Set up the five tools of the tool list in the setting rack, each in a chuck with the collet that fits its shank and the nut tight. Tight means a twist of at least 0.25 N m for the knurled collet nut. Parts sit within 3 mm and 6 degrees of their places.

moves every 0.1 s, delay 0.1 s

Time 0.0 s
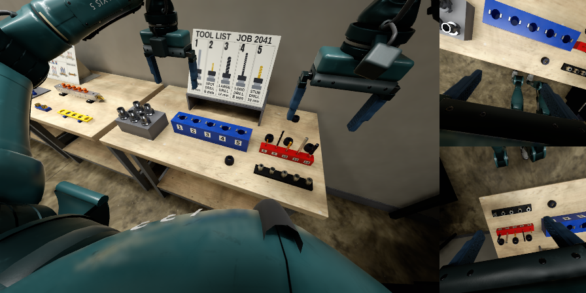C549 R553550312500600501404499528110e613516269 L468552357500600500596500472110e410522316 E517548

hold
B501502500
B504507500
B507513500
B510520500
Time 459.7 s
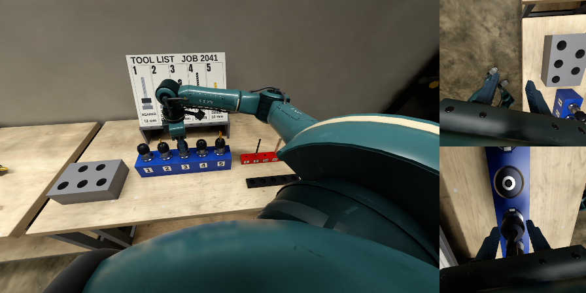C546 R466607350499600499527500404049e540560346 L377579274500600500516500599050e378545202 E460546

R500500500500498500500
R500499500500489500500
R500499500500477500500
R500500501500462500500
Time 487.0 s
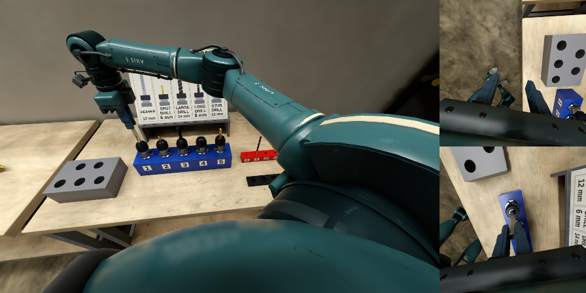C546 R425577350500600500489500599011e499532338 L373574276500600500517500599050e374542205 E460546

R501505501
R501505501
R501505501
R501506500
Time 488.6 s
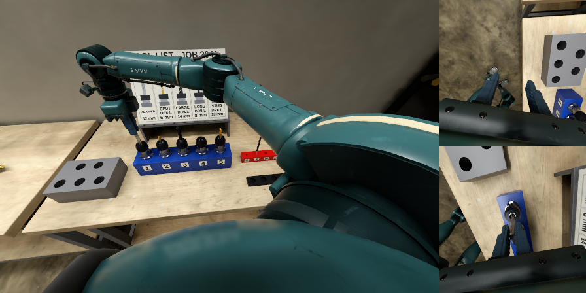C546 R425583350500600500489500599011e499535338 L373574276500600500517500599050e374542205 E460546

hold
R500500500501500500529
hold
hold
R500500500
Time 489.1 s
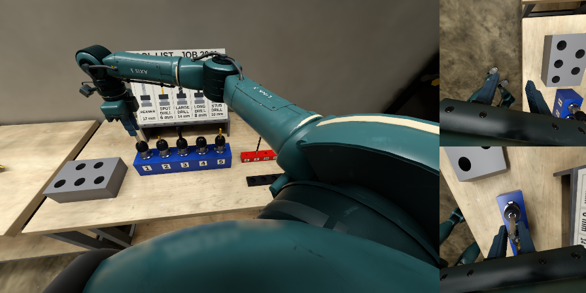C546 R425583350500600501489499599025e499535338 L373574276500600500517500599050e374542205 E460546

hold
hold
hold
hold
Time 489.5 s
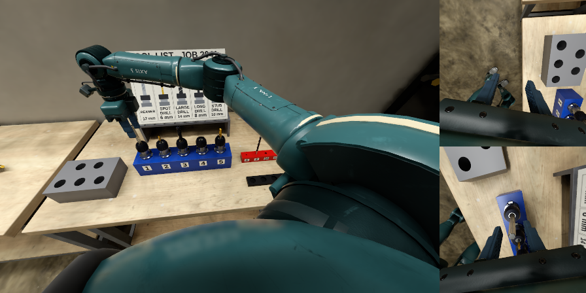C546 R425583350500600501489499599040e500535338 L373574276500600500517500599050e374542205 E460546

R500500500500501500514
R500500500500502502500
R500501500499504504500
R500501499499506505500
R499501499500509507500
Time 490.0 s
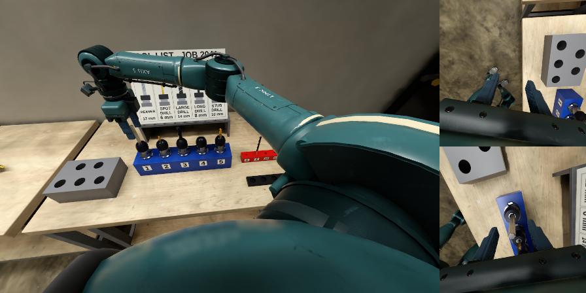C546 R425584350496600500494500600054e502536340 L373574276500600500517500599050e374542205 E460546

R499501500500510509500
R499502500500511510500
R499503500501512510500
R499505500501514511500
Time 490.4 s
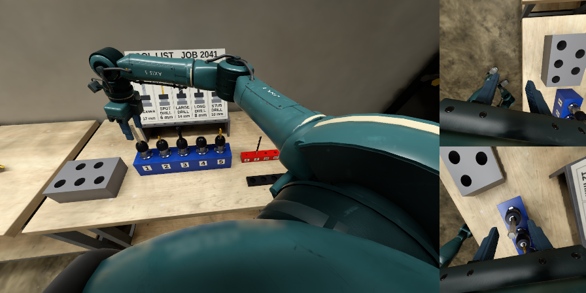C546 R425584350483599502510499600054e510538343 L373574276500600500517500599050e374542205 E460546

R499506501502514512500
R499507501503515512500
R499507501504515511500
R499508500504515511500
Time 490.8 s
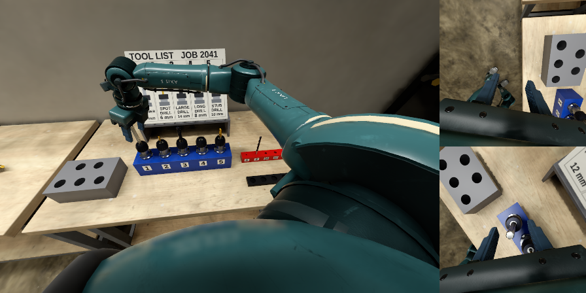C546 R425586350469595510529499596054e516541346 L373574276500600500517500599050e374542205 E460546

R499509500504515510500
R499509500504515509500
R500510501504515508500
R500511500504514507500
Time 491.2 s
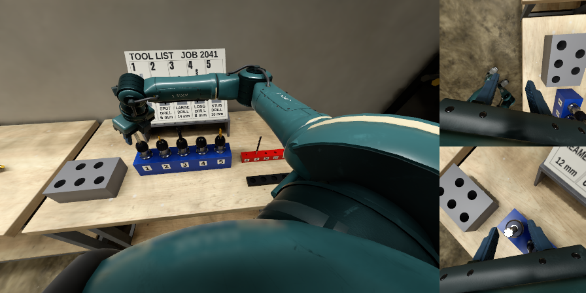C546 R425590350459587526552500585054e521545347 L373574276500600500517500599050e374542205 E460546

R500512500504513506500
R499512501503511504500
R499512501502510502500
R500512501501509500500
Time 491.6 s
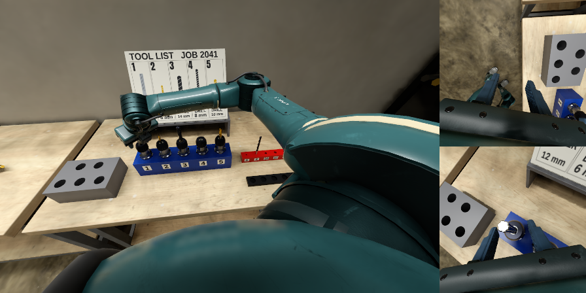C546 R425595350458583538567500574054e520548346 L373574276500600500517500599050e374542205 E460546

R501512500501507500500
R501510500501504500500
R501509500500503500500
R500508501
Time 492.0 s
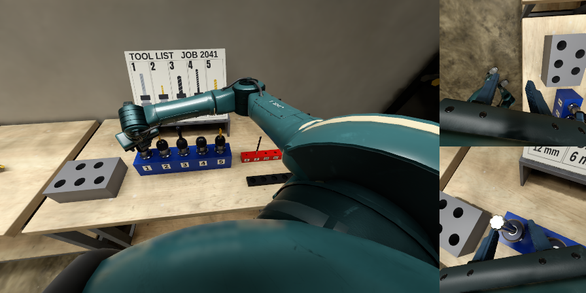C546 R425600350461582542573499568054e518551345 L373574276500600500517500599050e374542205 E460546

R500507500
R500505500
R500503500
hold
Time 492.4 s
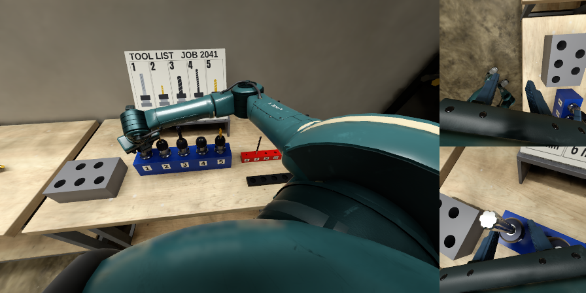C546 R425603350462582542574500567054e518552345 L373574276500600500517500599050e374542205 E460546

hold
hold
R499500500500500500494
R498500500500500500460
R498500500500500500460
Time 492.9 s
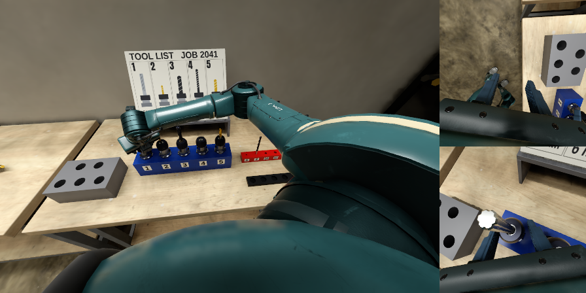C546 R425603350462582542574499567044e517552345 L373574276500600500517500599050e374542205 E460546

R499500500500500500460
hold
hold
hold
R500500500500505500500
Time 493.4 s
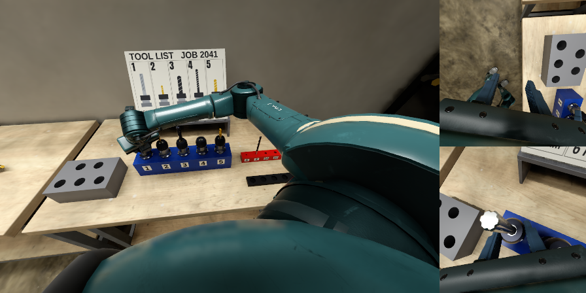C546 R424603350462582542574499567041e517552345 L373574276500600500517500599050e374542205 E460546

R500500500500510500500
R500500500500512500500
R501500501500512500500
R501500501500512500500
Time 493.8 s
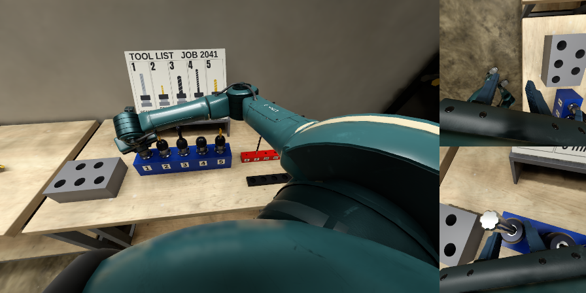C546 R425603350469582548584500555041e513553343 L373574276500600500517500599050e374542205 E460546

R501500500500512500500
R501500500500512500500
R501500500500513500500
R501500500500513500500e487498495
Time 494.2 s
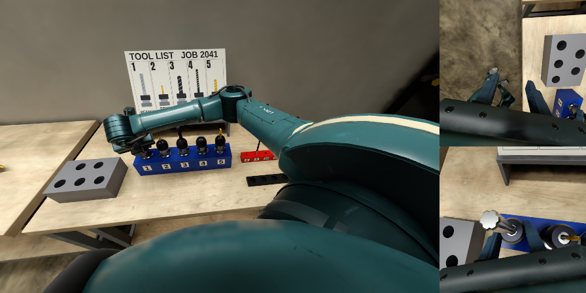C546 R425603350478582553592500539041e508553341 L373574276500600500517500599050e374541205 E460546

R501500500500512500500
R501500500500512500500
R501499500500513500500
R501499500500513500500
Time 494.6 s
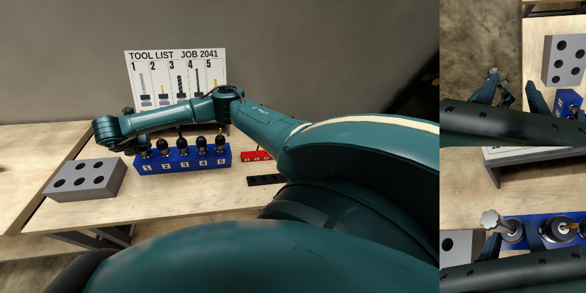C546 R426603350488582556598500521041e503553339 L373573276500600500517500599050e374541205 E460546

R501500500500512500500
R501499500500512500500
R501499500500513500500
R501499500500513500500
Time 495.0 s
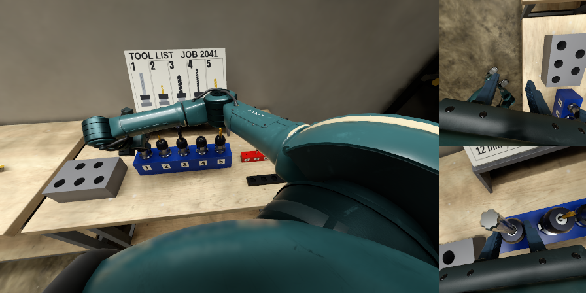C546 R426603350498582557600500504041e498553336 L373573276500600500517500599050e374541205 E460546

R501499500500513500500
R501499500500513500500
R500499500500513500500
R501499500500513500500
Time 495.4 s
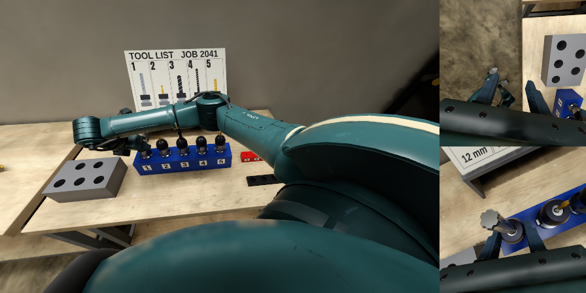C546 R426603349509582556599499485041e494554333 L373573276500600500517500599050e374541205 E460546

R501499499500511500500
R501499499500507500500
hold
hold
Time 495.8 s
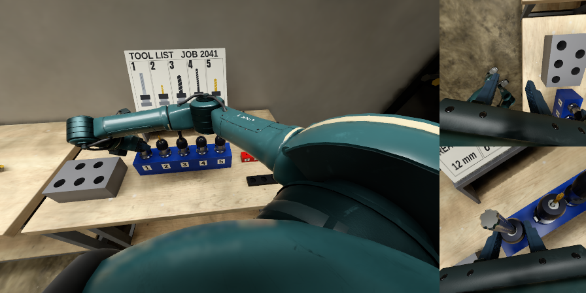C546 R426603349514582555597500475041e491554331 L373573276500600500517500599050e374541205 E460546

R500500500500504500500
R500500500500507500500
R500500499500508500500
R500500499500508500500e492495494
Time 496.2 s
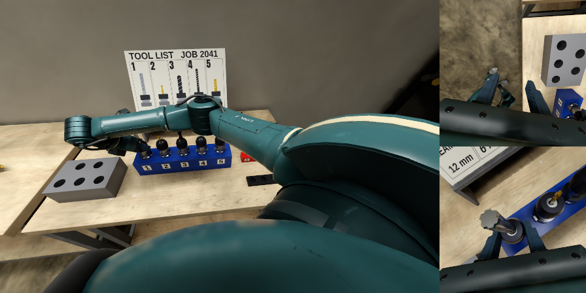C546 R426603349518582554595499469041e489554329 L373573276500600500517500599050e374541205 E460546

R501500499500509500500
R501500500500509500500e492494494
R501500500500508500500
R500500500500508500500
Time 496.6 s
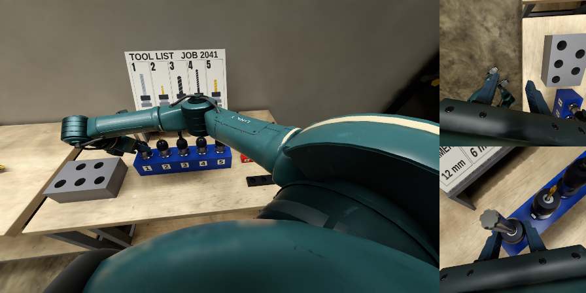C546 R428603347524582552591500459041e488552325 L375574274500600500517500599050e375541203 E460546

R501500500500509500500
R501500500500508500500
R501500500500508500500
R501500500500509500500
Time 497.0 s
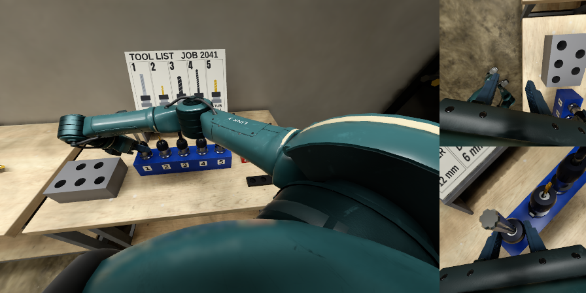C546 R428603347529582549586500449041e486552323 L375574274500600500517500599050e375541203 E460546

R501500500500509500500
R501500499500508500500
hold
R500500499500503500500
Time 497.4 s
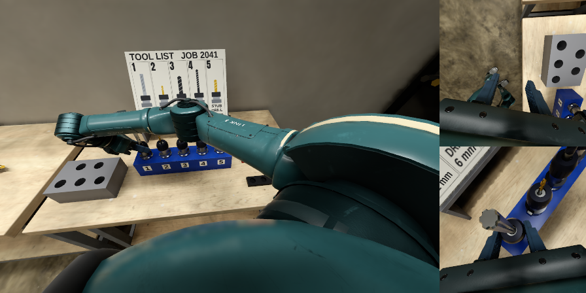C546 R428603347534582546581500442041e484552320 L375574274500600500517500599050e376541203 E460546

hold
hold
R500500500500501500514
R500500500500501500513
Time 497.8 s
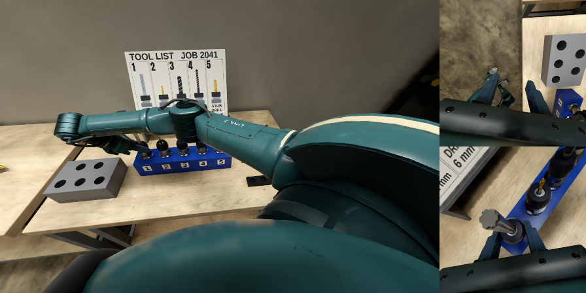C546 R428603347534582546581499441043e483552320 L375574274500600500517500599050e375541203 E460546

hold
hold
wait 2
R499497498
R497493496
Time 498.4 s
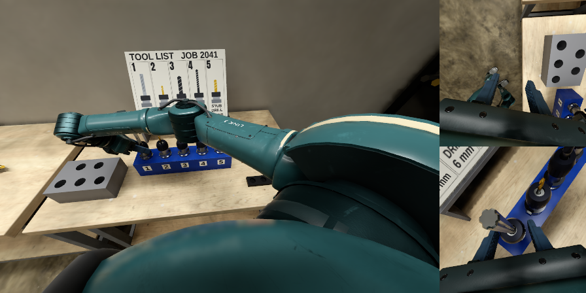C546 R428603346534582545580499440054e483552320 L375574274500600500517500599050e375541203 E460546

R494487492
R493482490
R491477487
R490473486500499500500
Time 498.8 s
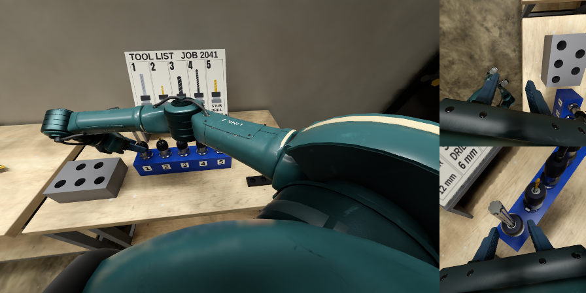C546 R426597343534582545580500440054e480548317 L375574274500600500517500599050e375541203 E460546

R494471485498496501500e500481502
R502470486495493502500e511475515
R511472489493489503500e522473526
R517474490492486504500e530472531 Le500500500
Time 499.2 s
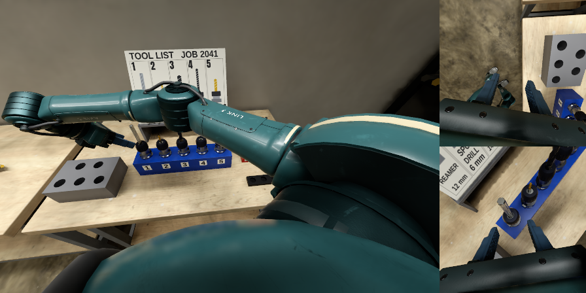C546 R423584339529585544585499447054e482538324 L373573276500600500517500599050e374539204 E460546

R521478490491485504500e533472529
R521479490491485503500e534472524
R521477491491485503500e534470520
R523480493491484503503e536471517
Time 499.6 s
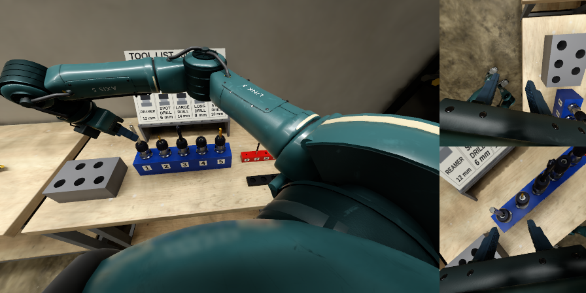C546 R431574335514591539595499467054e496525335 L373573276500600500517500599050e374542205 E460546

R526488499492484501500e537474515 Le500499499
R530493504494483498493
R533497507496483497500
R534501508497483497492e539499514
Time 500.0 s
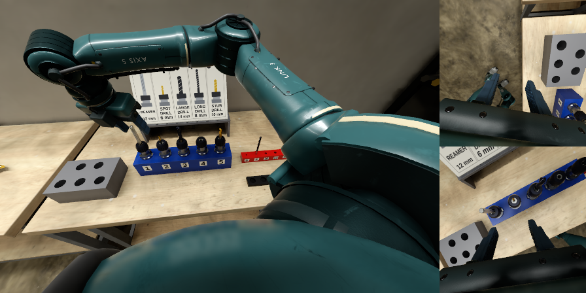C546 R445569333505595532600497492051e514519339 L375573274500600500517500599050e376541203 E460546

R534501510497482498500
R534501510497482497500
R534501510497483497500
R534502509497483497496
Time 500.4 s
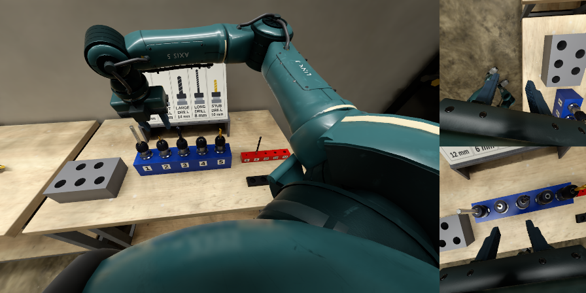C546 R460570337500596529598494519048e532520344 L375574274500600500517500599050e375542203 E460546

R534502509497483497500
R535503510497483497500
R535502510497483497500
R535501509497482497496
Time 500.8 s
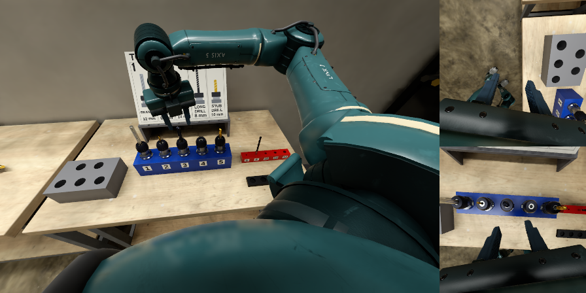C546 R474570342497597524590492544044e550524345 L375574274500600500517500599050e375542203 E460546

R535501508497482497500
R535501508497483497500
R535501509497483497500
R534502509497483497496
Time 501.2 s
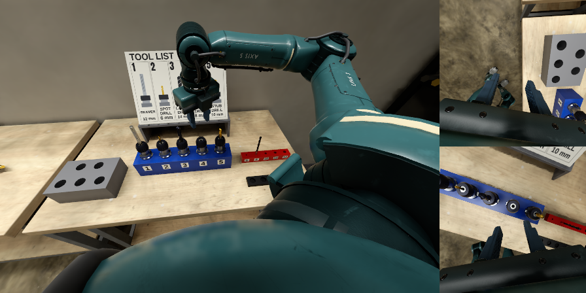C546 R489571346495598519575491566040e567528341 L375574274500600500517500599050e375542203 E460546

R535502509497482497500
R536501509497482497500
R535501509497482497500
R535501508497482497496
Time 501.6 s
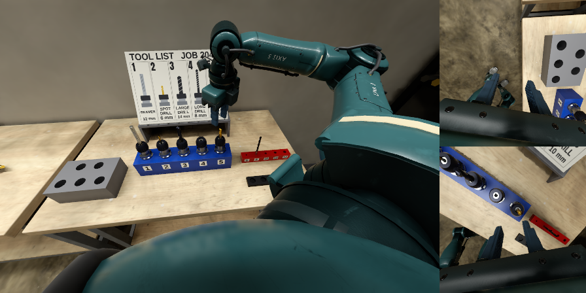C546 R503571350495599514557492582036e579531336 L375574274500600500517500599050e375542203 E460546

R535500509498483497500
R535501510498483497500
R535501509497482497500
R535502509497482497496
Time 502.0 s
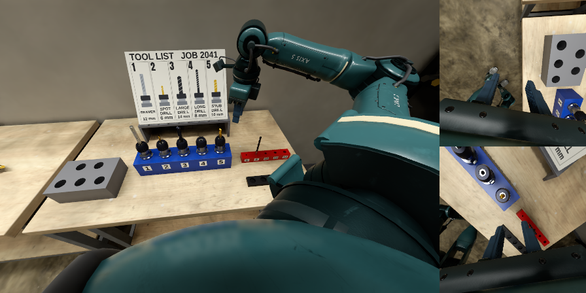C546 R519572354496600508530493595032e593536327 L375574274500600500517500599050e375542203 E460546

R535502509497483497500
R534502509497483497500
R532504509497482497500
R529508508498483497500
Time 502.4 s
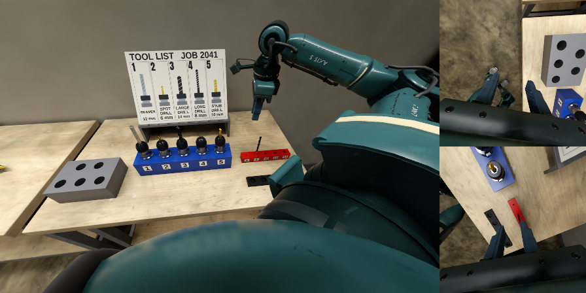C546 R534573358498600503504498600028e599538320 L375574274500600500517500599050e375542203 E460546

R521520505499489498500e509508489
R514533503499495499503
R507541502
R502543502500499500495
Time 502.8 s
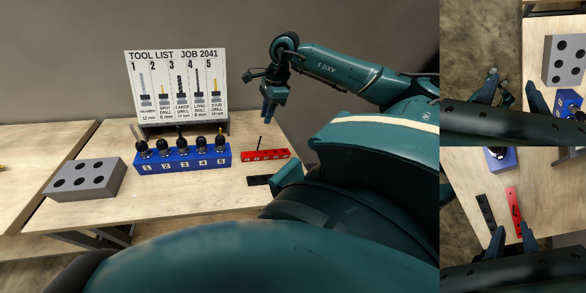C546 R540583362500600500490500599031e601540318 L373573276500600500517500599050e374542205 E460546

R500540501
R499536500
R499529500
R500523500
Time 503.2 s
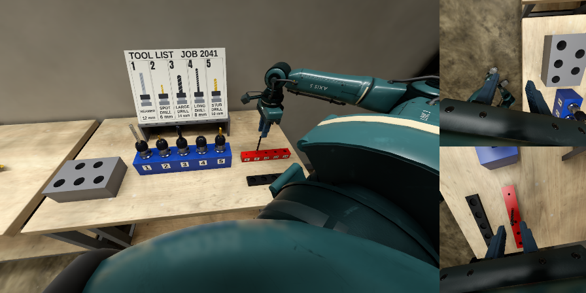C546 R540599362501600500489500599026e601540317 L373573276500600500517500599050e374541205 E460546

R500516499
R499510500
R499505500
hold
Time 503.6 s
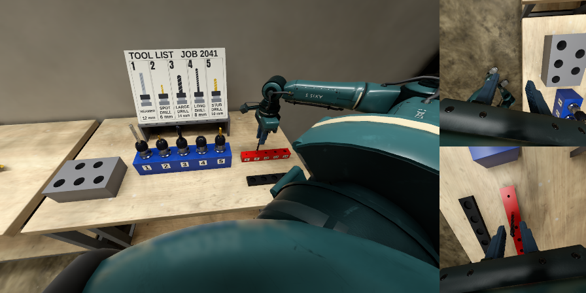C546 R540606362500600500489500599026e601540318 L373573276500600500517500599050e374541205 E460546

hold
R500500500500500500474
hold
hold
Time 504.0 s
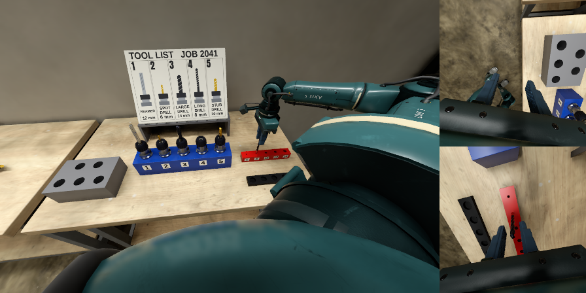C546 R540606362500600500489500599017e601540318 L373573276500600500517500599050e374541205 E460546

hold
hold
hold
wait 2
R500496500
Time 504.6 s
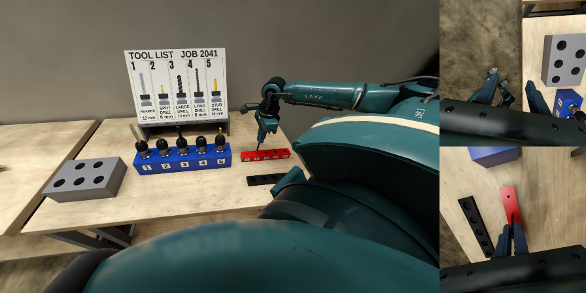C546 R540606362500600500489500599007e601540318 L373573276500600500517500599050e374541205 E460546

R500492500
R501487500
R501482500
R500475500
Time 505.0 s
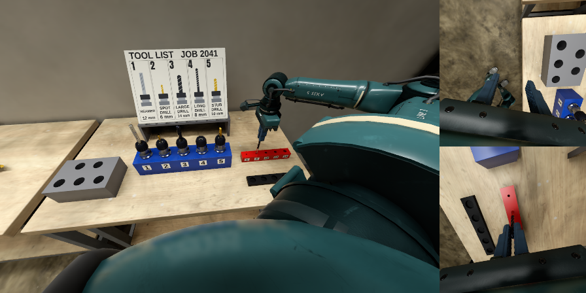C546 R540600362500600500489500599007e601540317 L373573276500600500517500599050e374541205 E460546

R501470499
R501464499
R500461499
R496458499
